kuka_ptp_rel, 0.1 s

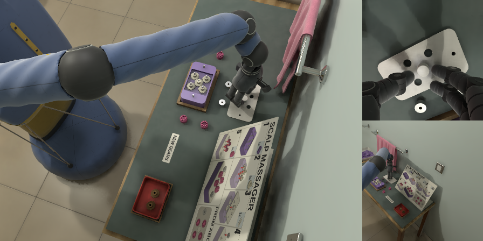R joints 115 -17 -125 62 -62 40 -79, 833 300 48, 0 0 -100, -34 -94 0, 27, tips 0 -25 177, 15 24 178, -15 24 178. Torso joints 481. Camera 942 -239 1114, -23 30 -93, 87 48 -5

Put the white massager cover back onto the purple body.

PTP_REL {A1 -0.12, A2 0.00, A3 -0.03, A4 -0.01, A5 0.05, A6 -0.10, A7 0.01}
GRIP(27.0)
